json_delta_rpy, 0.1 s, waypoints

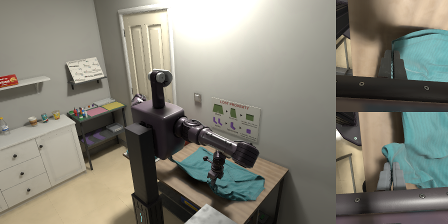R 219 -258 149, 3 20 -98, 100 6 4, 3. L 257 159 132, 2 -15 -99, 99 11 0, 3. Base. Camera -697 -884 1100, 63 68 -39, 71 -70 -7

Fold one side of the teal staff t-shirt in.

{"right": {"position": {"x": -17.2, "y": 11.3, "z": -22.4}, "rotation": {"roll": 0.1, "pitch": -0.7, "yaw": -1.2}, "grip": 0.01}, "left": {"position": {"x": -9.0, "y": 19.9, "z": -21.3}, "rotation": {"roll": -0.5, "pitch": 0.0, "yaw": -2.0}, "grip": 0.05}, "base": {"forward": -0.4, "left": 0.0, "turn_left": 0.0}}
